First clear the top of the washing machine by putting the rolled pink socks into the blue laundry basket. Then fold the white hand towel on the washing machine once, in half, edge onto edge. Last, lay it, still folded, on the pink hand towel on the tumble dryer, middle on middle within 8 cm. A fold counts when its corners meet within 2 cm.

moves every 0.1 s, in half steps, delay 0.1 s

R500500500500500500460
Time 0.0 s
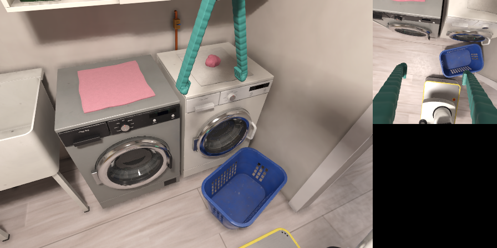C545 R524599394500600500593500537190e600511292

R504504518502500501460
R510510544506500502460
R515516573508500503500
R521518590510500503460
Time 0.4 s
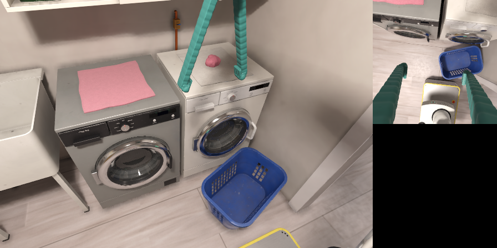C545 R526602405498600503593501538176e599512295

R523520601515500503460
R523520604516502505500
R525520605515502503500
R523520607515500503500
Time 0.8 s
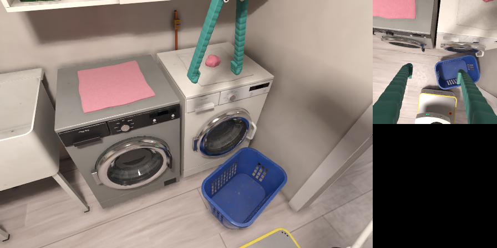C545 R531606427494599510593501537141e598513302

R523520607518500503500
R525522605518500503500
R523520604518502503500
R522520605518502503500
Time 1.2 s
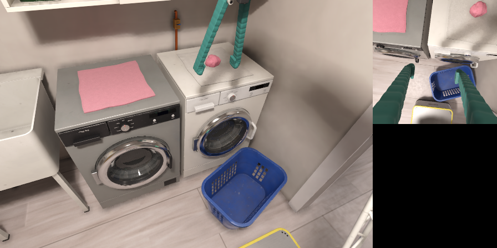C545 R536610449491598519593501537141e597515311

R522522605516500505500
R525522605516500505500
R525520605518502503500
R522520605518502503500
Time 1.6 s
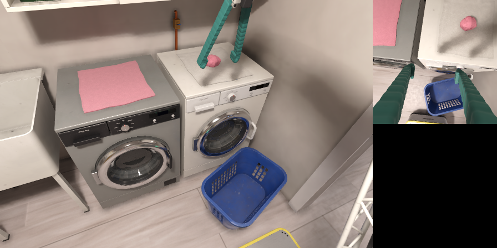C545 R540615468488596526593501537141e597517320

R523520607518500503500
R523522607516500505500
R523518604516502505500
R523522607516502505500
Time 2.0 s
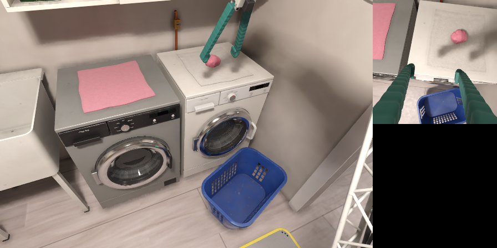C545 R545619491485593534593501537141e597521331

R523520607518502503500
R523520607516502505500
R522520605516500505500
R522522605516500505500
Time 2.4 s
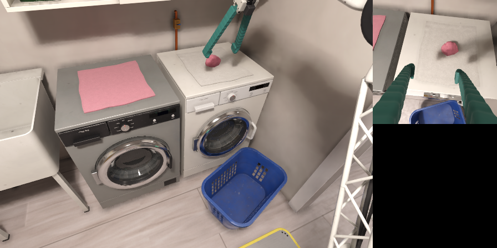C545 R550624513482589542593501536141e598526343

R521520603516502505500
R521518600516502505500
R520516591516502505500
R516512576515500503500
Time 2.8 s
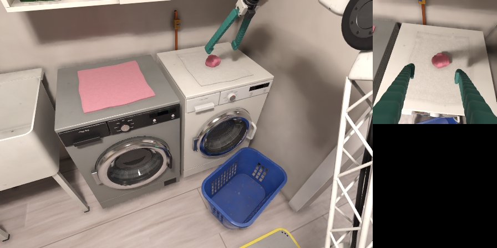C545 R555629535480584550593501536141e599532355

R509508549
R503502522507502500500
hold
hold
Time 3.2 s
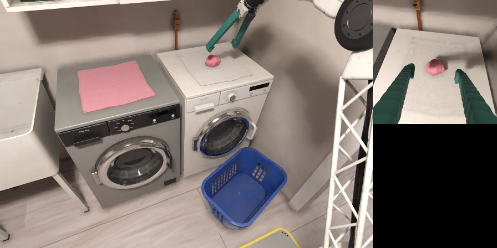C545 R556629540479582553593500536141e600533358

hold
R489516522500500500484
R478534546
R470554567
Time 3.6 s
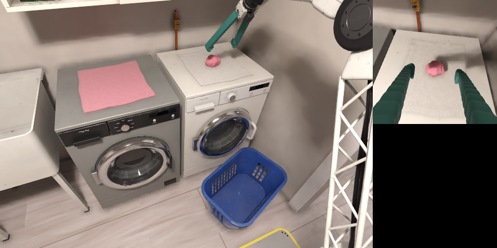C545 R553634546480583553593500536140e598536363

R468552573
R466556577
R468554571
R473550557
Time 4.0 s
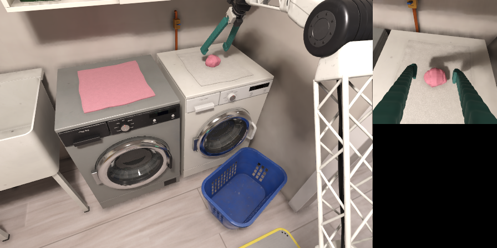C545 R547644560480583552593500536125e593548379

R481548546
R486548539
R487550535
R487548531
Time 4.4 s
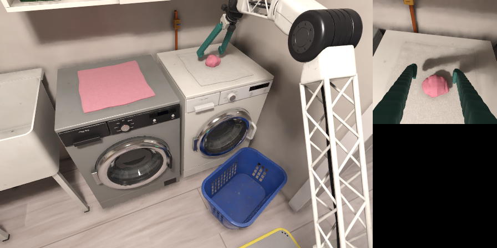C545 R543655569480583553593500536125e591556388

R489536524
R495520514
hold
R500496500
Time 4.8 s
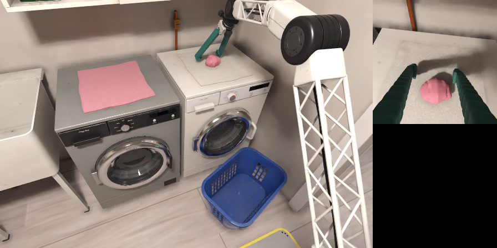C545 R542660572480582553593500536125e590558391

R500500500502500501460
R500500500500500500460
R500498500500500500460
R500500500
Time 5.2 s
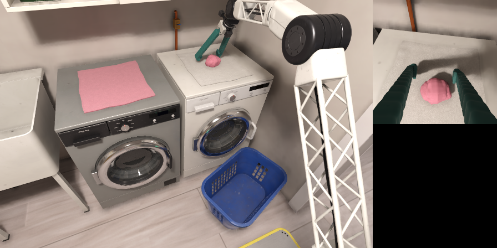C545 R542660572479582553593500536121e590558391

R500498500500500500460
R500498500500500500460
R500500500500500500460
R500500500500500500460
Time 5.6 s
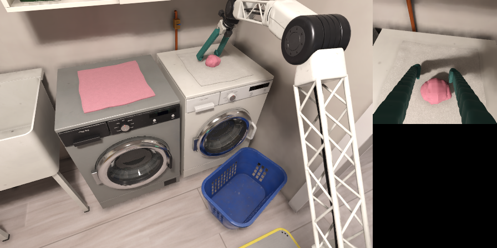C545 R542660572479582553593500536091e590558391

R500500500500500500460
R500500500500500500460
R500500500500500500460
R500498500500500500460
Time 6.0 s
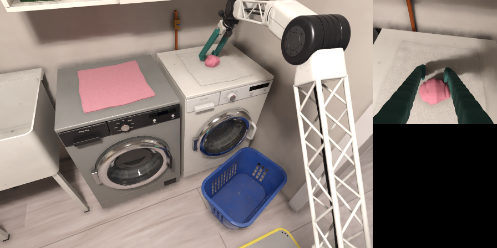C545 R542660572479582553593500536050e590559391

R500500500500500500467
hold
hold
hold
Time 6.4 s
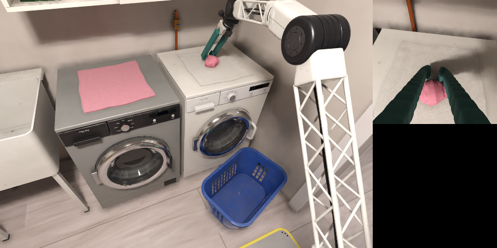C545 R542660572479582553593500536022e590559391

hold
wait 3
R500500500502500501540
R500500500502500501540
R501498498500500500540
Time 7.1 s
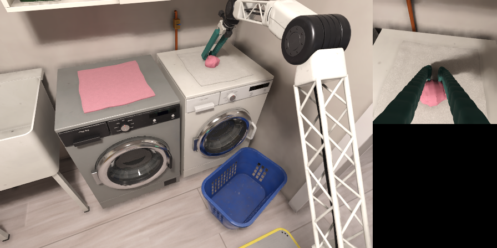C545 R542660572479582554593500536022e590558391

R501500498500500500540
R500500500500500500540
R500500500500500500540
R500500500500500500540
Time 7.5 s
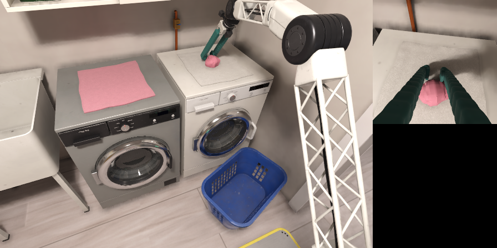C545 R542660572479582554593500536050e590558391

R500498500500500500540
R500500500500500500540
R500500500500500500540
R500500500500500500540
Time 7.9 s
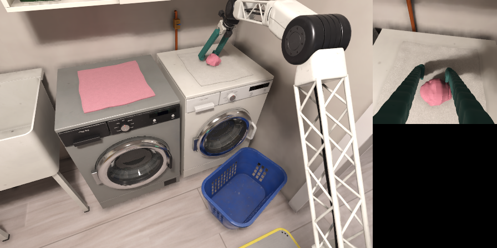C545 R542660572479582554593500536081e590558391

R500500500500500500540
R500500500500500500536
hold
hold
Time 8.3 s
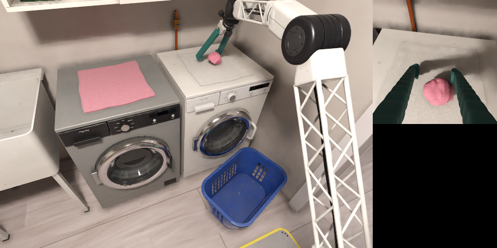C545 R542660572480582553593500536117e590558391

hold
hold
hold
R506498489
R514492468
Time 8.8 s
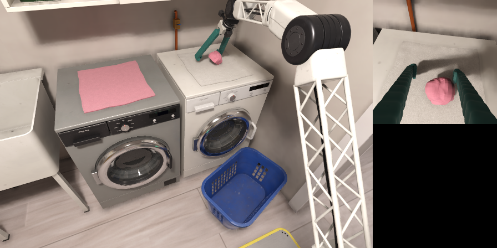C545 R542660571480582553593500536126e590558390

R520490450
R521496444
R519504447
R516508455
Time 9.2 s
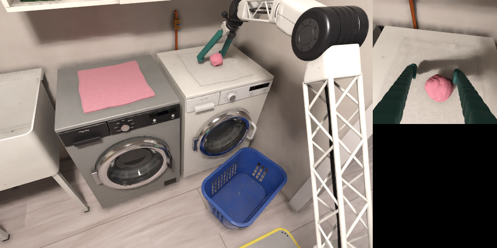C545 R547658561479581554593500536126e593548380

R510508470
R505506486
hold
hold
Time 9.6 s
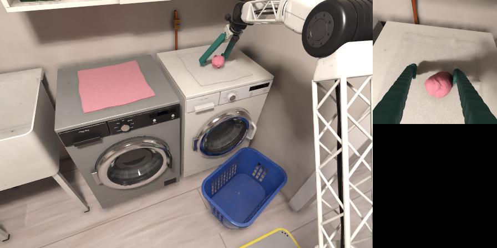C545 R548660557480582554593500536126e594546377

R497500500500500500460
R498500499500500500460
R500500500499500502460
R502502501499500502460
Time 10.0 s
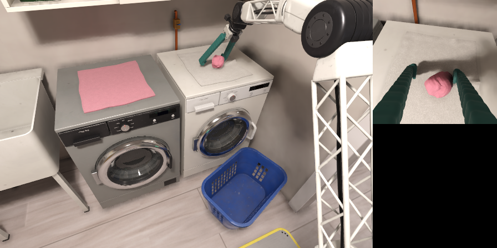C545 R548659557480582554593500536121e594546377

R500502500500500500460
R497500500500500500460
R499498502500500500460
R500500500500500500460
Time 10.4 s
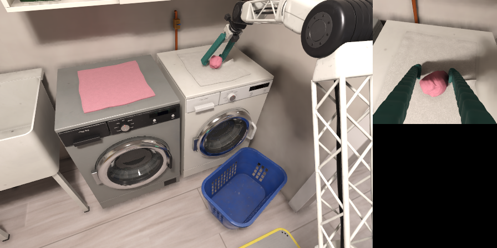C545 R548660557480582553593500536081e594546377

R500500500502500501460
R500500500502500501490
R500500500500500500490
R498500499499500502490
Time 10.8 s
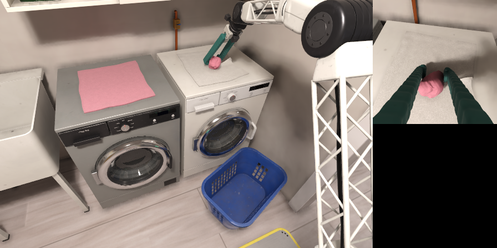C545 R548659557480582554593500536052e594546377

R500502500499500502490
R500500500500500500490
R500500500500500500490
R500500500500500500490
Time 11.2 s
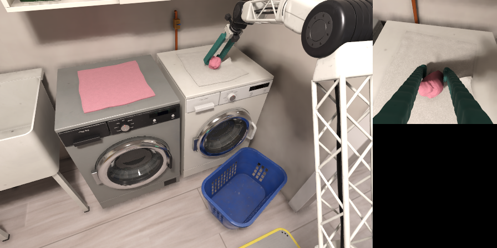C545 R548659557479582553593500536051e594546377

R500500500500500500490
R497500500500500500490
R500500500500500500490
hold
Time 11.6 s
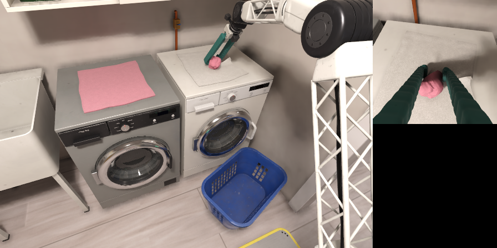C545 R548660557479582553593500536051e594546377

R500500500502500501490
R500502500502500501490
R500500500500500500490
R498502499500500500490
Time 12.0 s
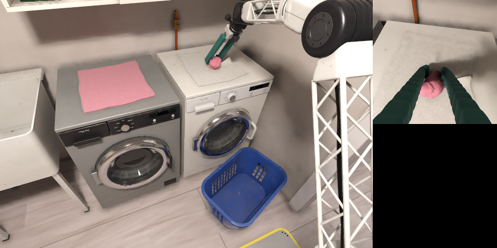C545 R548659557479582554593500536034e594546377

R498502499500500500490
R500500500
hold
hold
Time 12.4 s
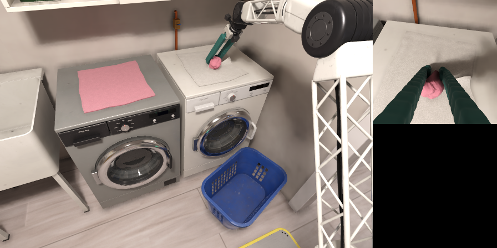C545 R548659557479582554593500536027e594546377

R500500500500500500495
hold
hold
R502480491
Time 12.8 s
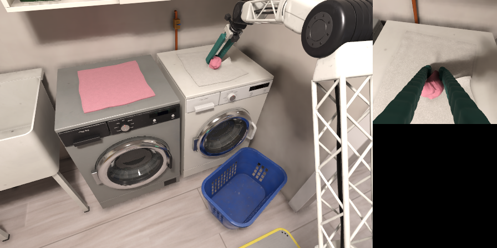C545 R548659557479582554593500536025e594546377

R507458480
R513432469
R513424465
R513424465
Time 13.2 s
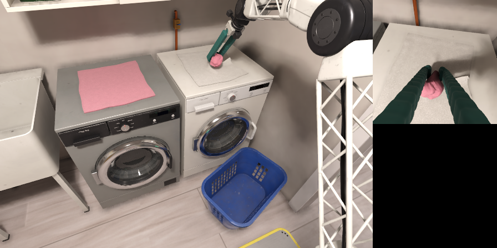C545 R550650552479581554593500536025e596541370

R510438473
R506464485
R502486494
hold
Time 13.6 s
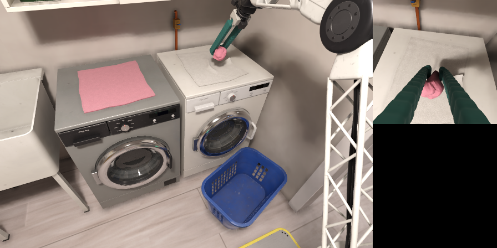C545 R551639547479582554593500536025e597538365

hold
hold
hold
R512500477496502499500
R524502451493504500500
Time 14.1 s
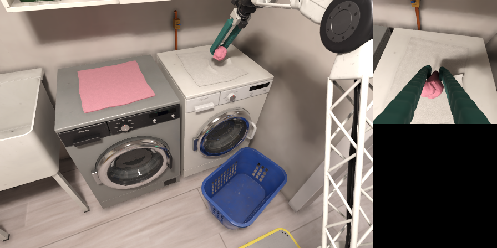C545 R552639547479582553593500536025e597537365

R536502427490504497500
R544506413486504495500
R548506404484506495500
R549504400482506494500
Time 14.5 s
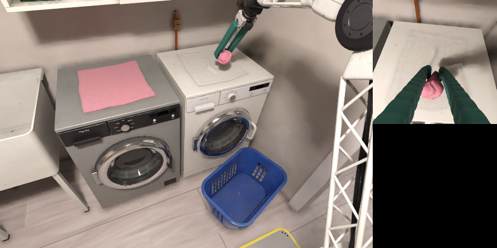C545 R560640531482585550594501533025e601530352

R550508398482506494500
R550506398480506493500
R550506398479506495500
R549510397479506495500
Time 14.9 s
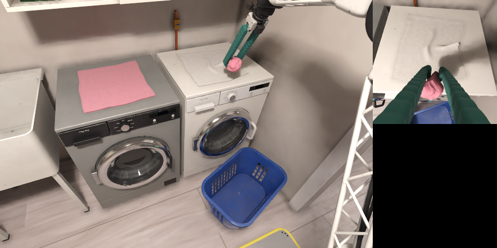C545 R570641510486590542596501529025e604524340

R550512398482506494500
R549516400482508494500
R549524400479508495500
R547534403478506493500
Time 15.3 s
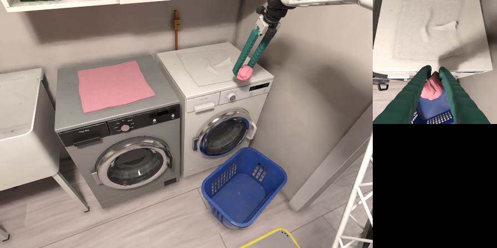C545 R580644489491594533597501524025e608519328

R546544407478506493500
R545552412479508492500
R542562416482506494500
R537574423484506495500
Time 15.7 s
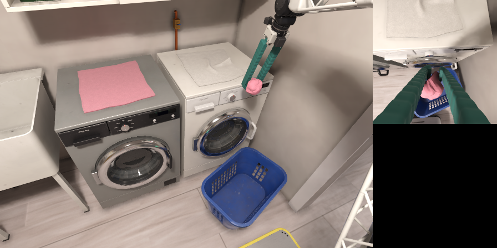C545 R591656467496598520598501519025e609518323

R534584430488504496500
R531588438490502497500
R526594447491502498500
R522598457
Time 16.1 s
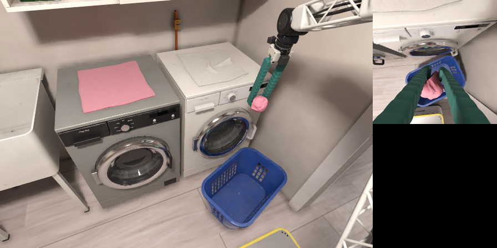C545 R597672456497599514599501517025e611517323

R517604463494502498500
R515604466494502498500
R513608472494502498500
R512606477496502499500
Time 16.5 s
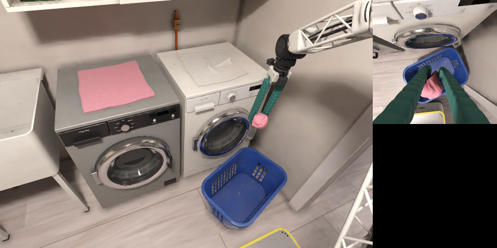C545 R601694448498599510599501515025e611520331

R511610478496502499500
R509608477497502498500
R509608477497502498500
R511606476496502499500
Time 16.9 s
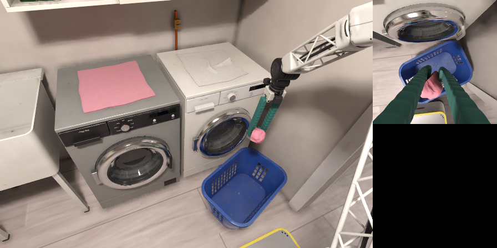C545 R603720443499600507599500514025e610525344

R511608478496502499500
R510608480496502499500
R509610482496502499500
R509610482
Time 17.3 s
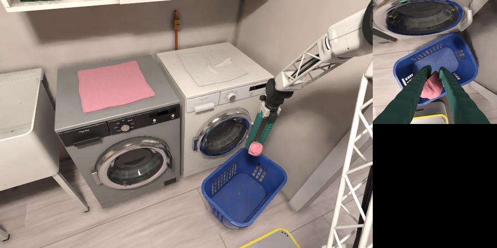C545 R605743438499600503599501512025e610534360

R507610483498502499500
R507608483497502498500
R508610486496502499500
R506610489
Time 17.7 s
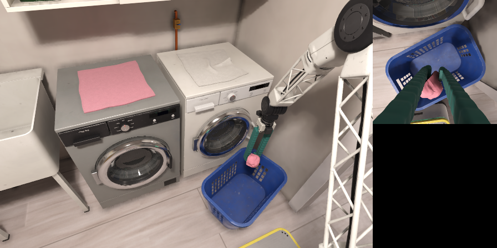C545 R607767435500600500599500511025e610546378

R506610489
R503610490
R503610492
R503610492
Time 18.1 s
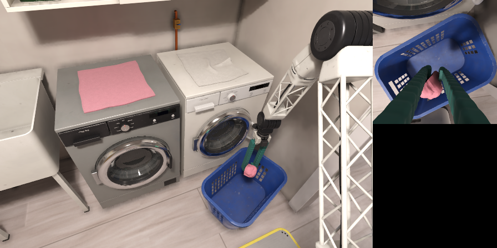C545 R608787433500600499599500511025e610562397

R502610494
R502610497
R501610498
R501610498
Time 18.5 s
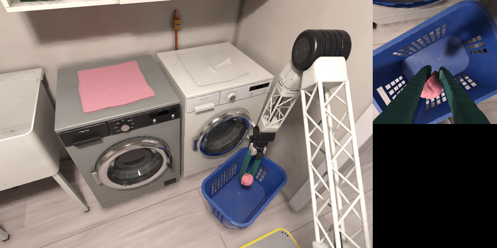C545 R608811432500600499599500511025e609581414

R500612500
R500612500
R498610499
R498610499
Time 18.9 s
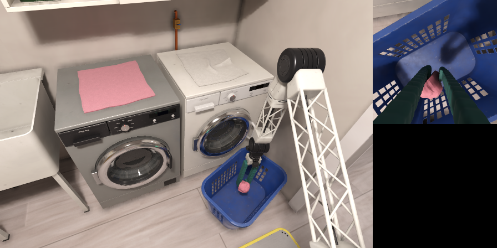C545 R608838432500600499599500511025e608604428

R500608500
R500604500
R499592502
R498578499
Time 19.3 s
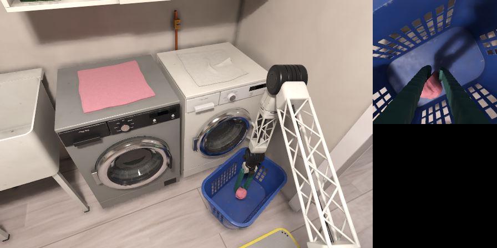C545 R608857432500600499599500511025e608626437

R500556500
R501536498
R502518501
hold
